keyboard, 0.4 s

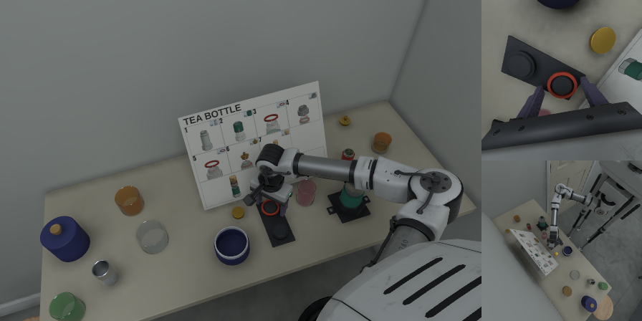R 35 921 536, 0 100 0, -85 0 53, 71. Base. Camera 951, -5 79 61, 100 6 0

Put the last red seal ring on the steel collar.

> x21
